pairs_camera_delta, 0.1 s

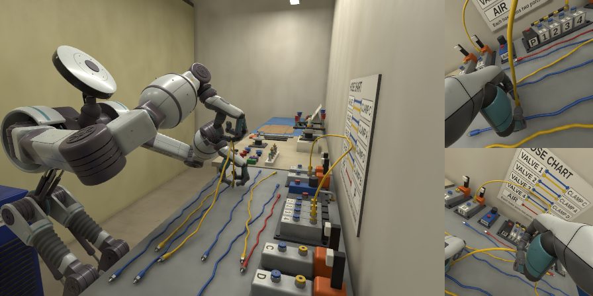R 32 -20 976, 3 98 21, 95 4 -32, 0, tips 24 48 134, 28 67 136, 9 56 79. L 47 160 1178, -8 99 13, -98 -10 15, 8, tips 24 -38 133, 26 -78 136, 9 -55 93. Base. Camera 433, 1 -97 -22

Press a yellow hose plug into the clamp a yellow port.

R: position x=+0 y=+0 z=+0 thumb thumb_x=+1 thumb_y=+8 thumb_z=-4 index index_x=+1 index_y=-8 index_z=-5 middle middle_x=+0 middle_y=+0 middle_z=+0 | L: position x=+0 y=+0 z=+0 grip=-3 thumb thumb_x=+0 thumb_y=-2 thumb_z=+0 index index_x=+1 index_y=+5 index_z=+0 middle middle_x=+0 middle_y=+0 middle_z=+0 | base forward=+0 left=+0 turn_left=+0.0
